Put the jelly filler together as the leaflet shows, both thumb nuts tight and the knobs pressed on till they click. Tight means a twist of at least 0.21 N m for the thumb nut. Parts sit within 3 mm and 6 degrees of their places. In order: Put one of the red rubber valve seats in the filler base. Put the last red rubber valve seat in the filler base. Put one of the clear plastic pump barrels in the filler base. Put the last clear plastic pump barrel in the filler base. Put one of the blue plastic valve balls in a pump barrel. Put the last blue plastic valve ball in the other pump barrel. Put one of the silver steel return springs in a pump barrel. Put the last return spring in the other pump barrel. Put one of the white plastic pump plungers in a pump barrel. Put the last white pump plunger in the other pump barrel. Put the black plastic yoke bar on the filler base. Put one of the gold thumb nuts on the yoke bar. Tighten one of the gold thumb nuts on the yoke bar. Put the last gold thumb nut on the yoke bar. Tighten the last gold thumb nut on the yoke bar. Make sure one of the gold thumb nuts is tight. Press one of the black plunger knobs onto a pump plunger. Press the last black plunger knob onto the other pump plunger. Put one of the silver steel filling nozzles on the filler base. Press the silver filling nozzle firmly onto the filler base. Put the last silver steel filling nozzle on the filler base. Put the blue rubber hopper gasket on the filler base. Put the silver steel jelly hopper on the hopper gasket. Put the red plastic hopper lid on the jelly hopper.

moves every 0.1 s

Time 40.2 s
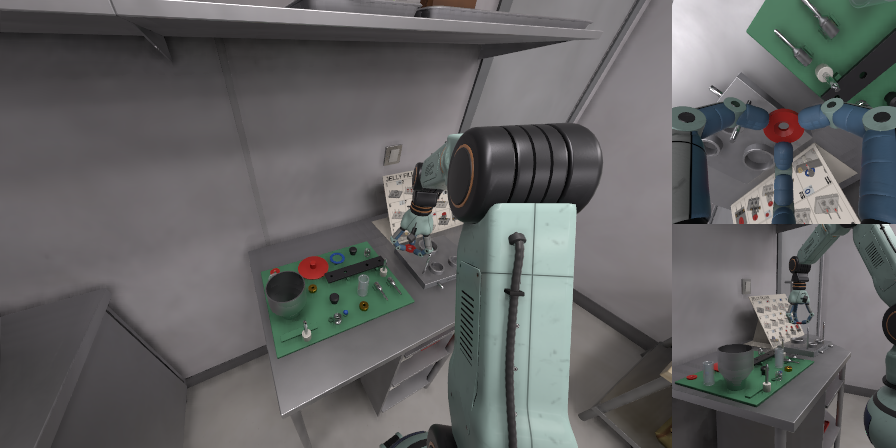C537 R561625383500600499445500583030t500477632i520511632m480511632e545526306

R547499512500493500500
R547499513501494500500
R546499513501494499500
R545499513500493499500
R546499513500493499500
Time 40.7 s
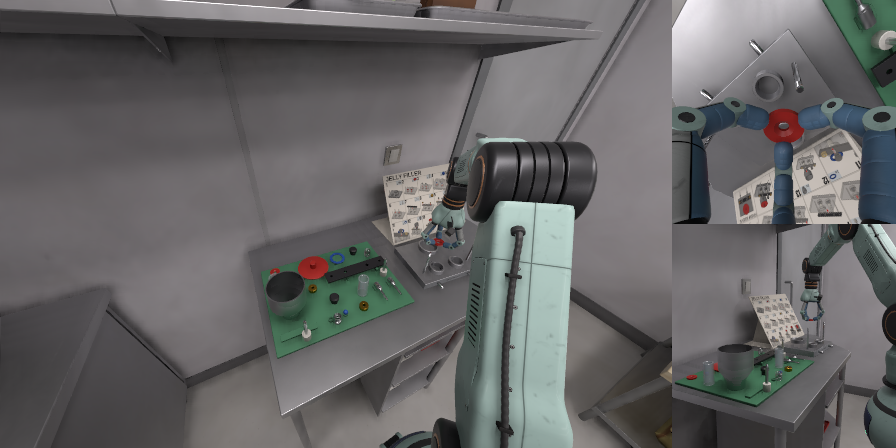C537 R586625390500600500434500575029t500477632i520511632m480511632e556533314

R546499513500493499500
R546500513500493500500
R539503511501494500500
R526507507501496499500
R516509505
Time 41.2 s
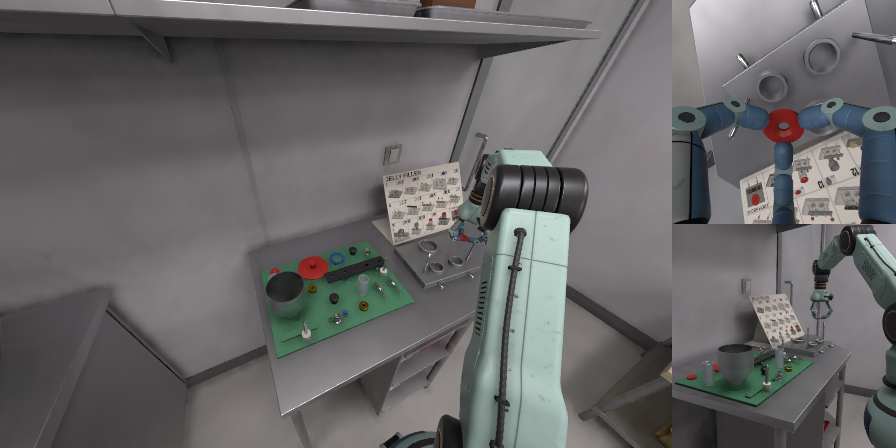C537 R607626395500600500426500567029t500477632i520511632m480511632e568544321

R512511504500498499500
R509514504
R506519503
R503521501501500500500
R501522500
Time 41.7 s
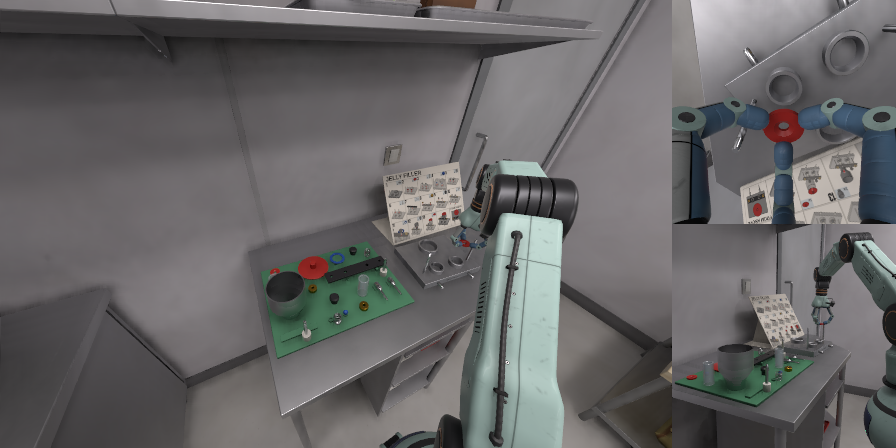C537 R612635397500600500425500566029t500477632i520511632m480511632e571549324

R500516500
R499508500
hold
hold
hold
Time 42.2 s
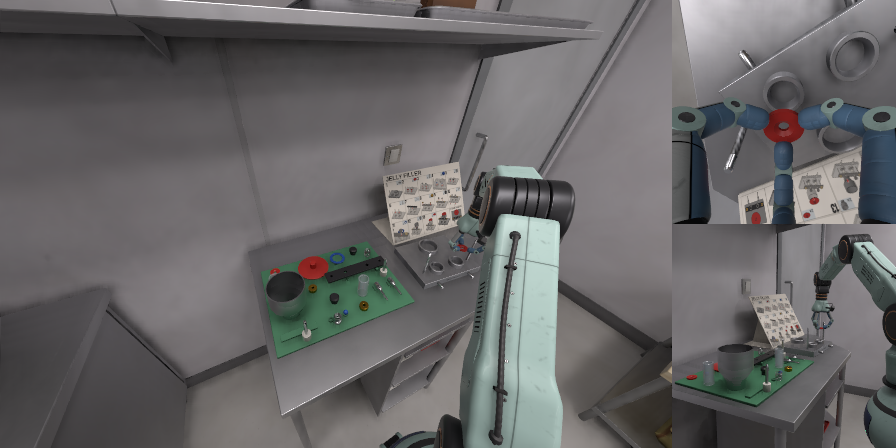C537 R612639397500600500425500566029t500477632i520511632m480511632e572550325

R500508500
R500516500
R500520500m505499498
R500520499
R500519499
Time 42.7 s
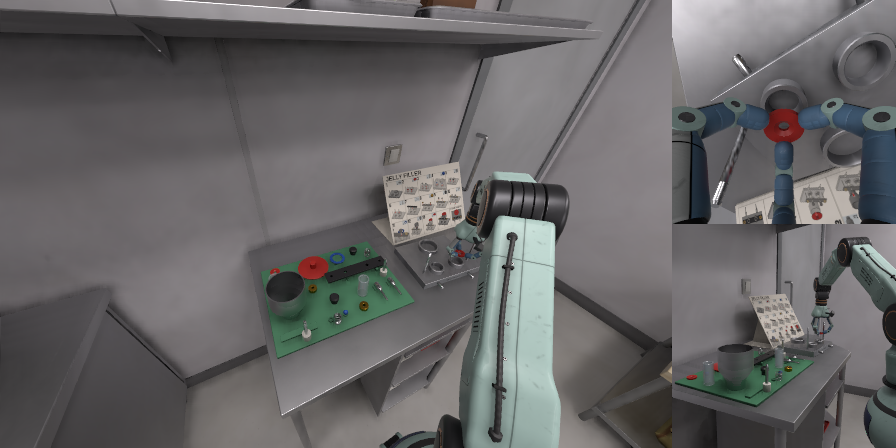C537 R612647397500600500425500566029t500477632i520511632m481511632e572552326

R500518500t500501500i498500499m503499499
R500513500
R500507500
R500503500t500501499i497499499
R500503500
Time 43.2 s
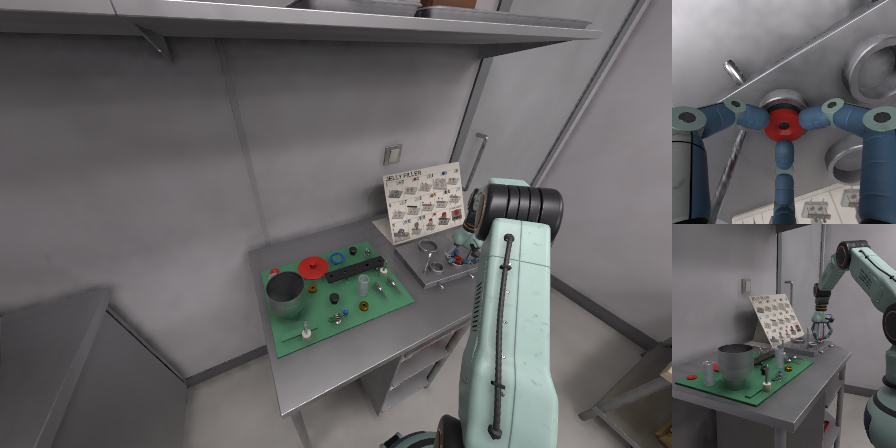C537 R612653397500600500425500566029t500477632i520512632m481512632e573555328

R500504500
R500504500
hold
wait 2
Ri499499499m501499499
Rt500500501i500499500m501500500
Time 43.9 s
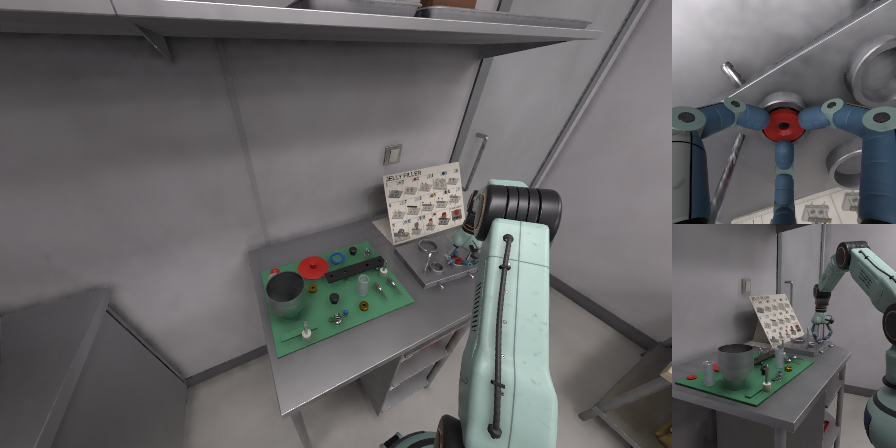C537 R612654397500600500425500566029t500477632i519511632m481511632e573555328

Rt500498500i502501500m498501500
Rt500495500i504502500m496502500
Rt500491500i508505500m491505500
Rt500493500m493504500
hold
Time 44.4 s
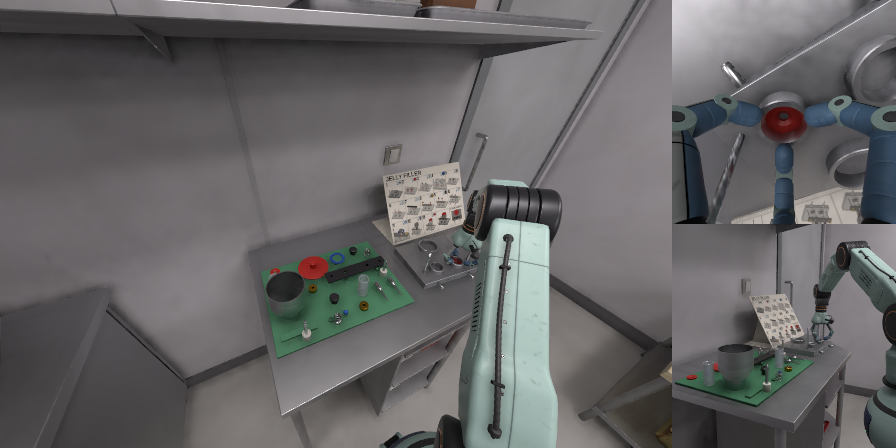C537 R612654397500600500425500566044t500469632i526515632m475515632e573555328

Rm497502500
Rt500500501
Rm498501501
hold
Rm500499500
hold
R500494500
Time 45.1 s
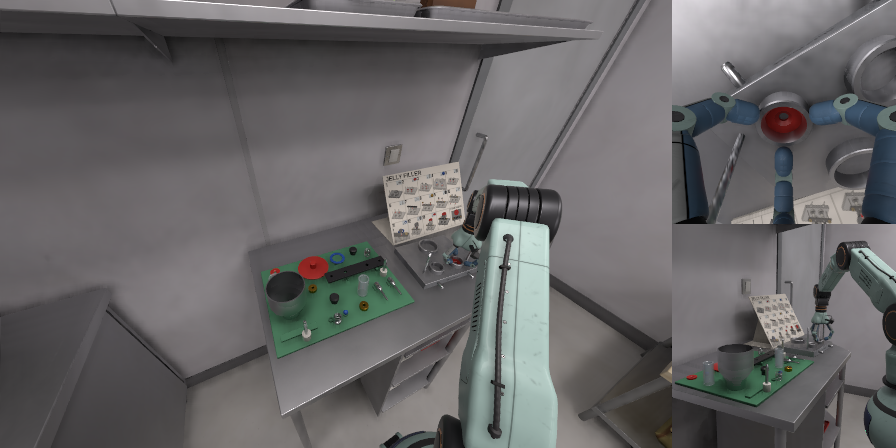C537 R612654397500600500425500566048t500468633i528516632m472516632e573555328

R500483500m501500500
R500475500
R500473500
R499473500
R499473500
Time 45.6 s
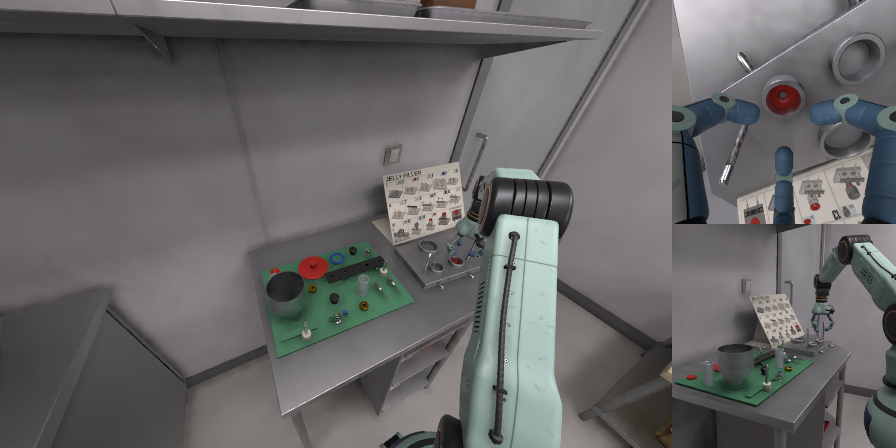C537 R612640397500600500425500566048t500469633i528516632m472516632e572550325

R500480500
R500491500
hold
R500500501
hold
hold
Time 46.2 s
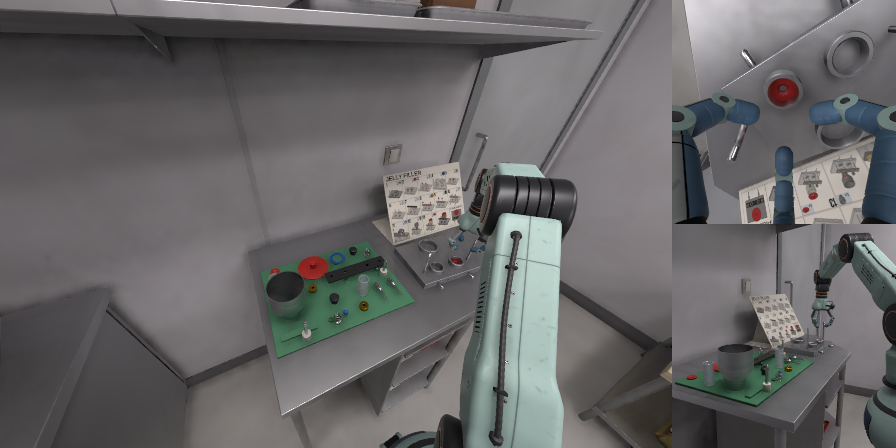C537 R612637397500600500425500566048t500469633i528516632m472516632e571549324

R497489499
R494479498
R492476498
R488479498499499500500
R475486498499492500500
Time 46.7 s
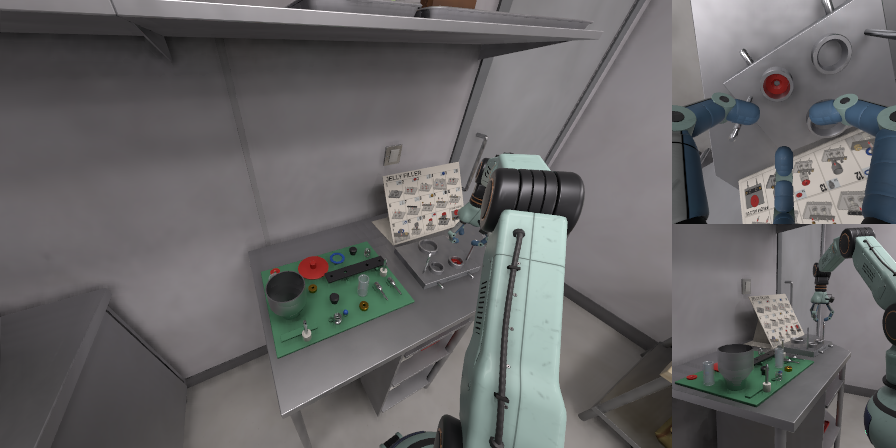C537 R608627396500600500424500565048t500469633i528516632m472516632e568544322

R460492498500485500500
R451496498500482500500
R450498498500482500500
R450500498500482501500
R450500499500482501500
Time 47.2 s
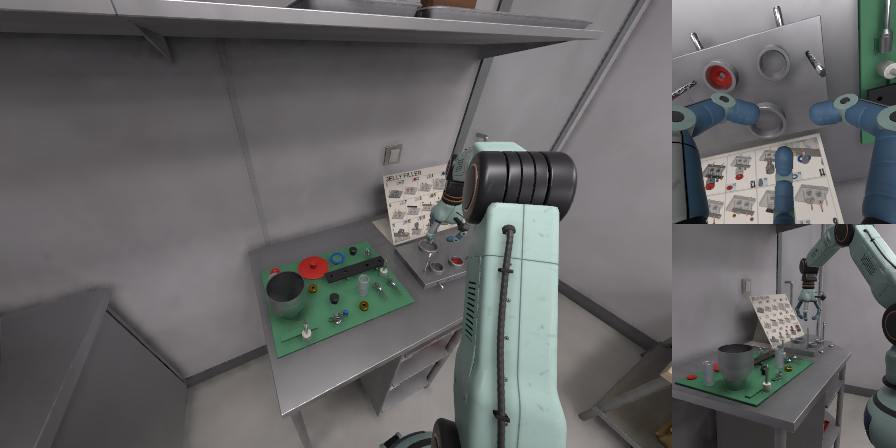C537 R583625395501600500408500539048t500469633i528516632m472516632e555536317

R449499499499482500500
R448499499499482500500
R449500499500483501500
R450500499500482501500
R450500498500482501500
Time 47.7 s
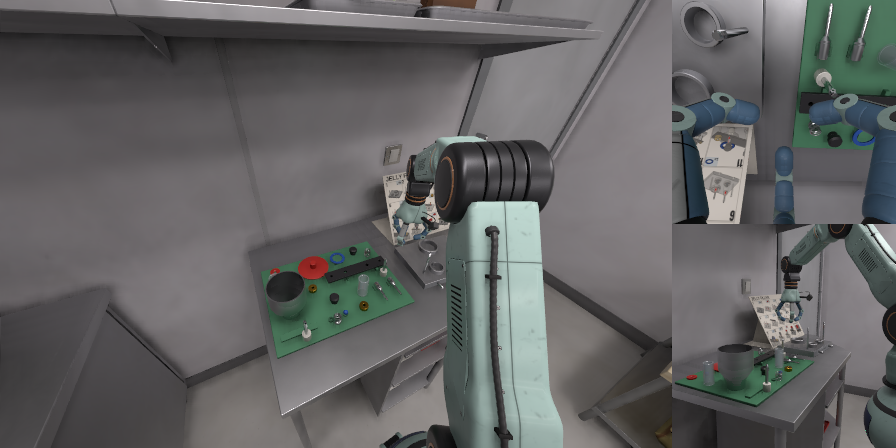C537 R555625395501600500400501505048t500469633i528516632m472516632e544532314

R451500498500482500500
R450499498500482500500
R450499498500482501500
R450500498500483501500
R450500499500483501500
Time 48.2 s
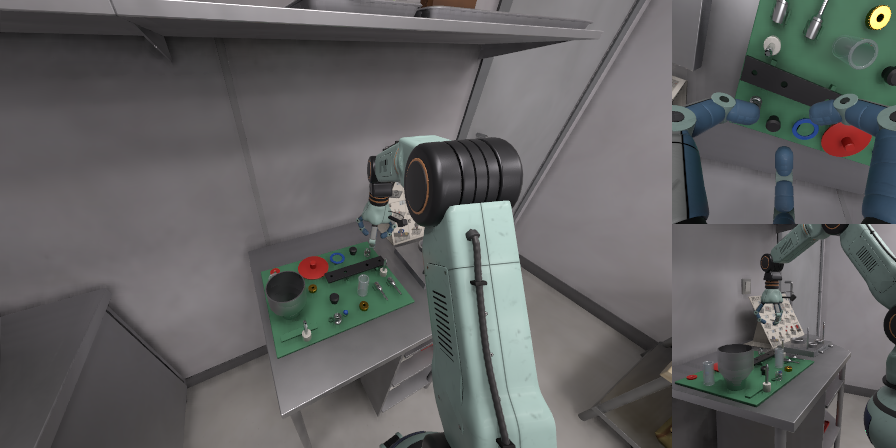C537 R528625394501600500404501472048t500469633i528516632m472516632e533532313

R450500499500482500500
R450500498500482500500
R449500498500482501500
R450500498500482501500
R451500499500482501500
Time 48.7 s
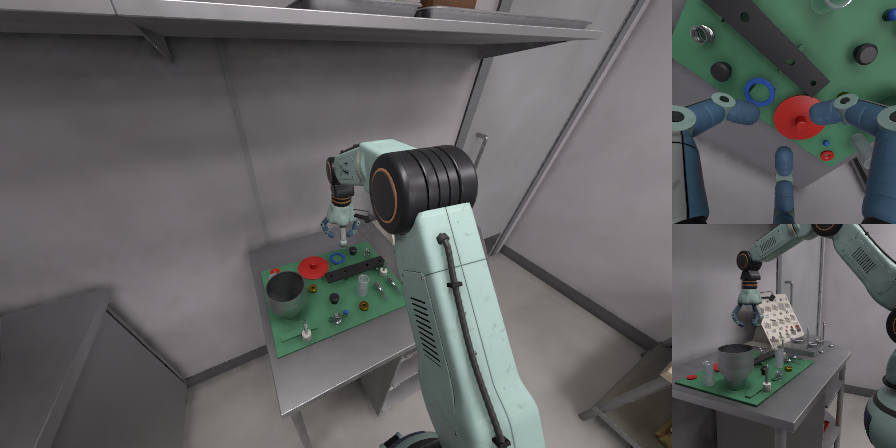C537 R500625393501600500419501441048t500469633i528516632m472516632e523535314

R451499499500482501500
R449499499500482500500
R450499499500483500500
R449500498500482501500
R449500498500482501500
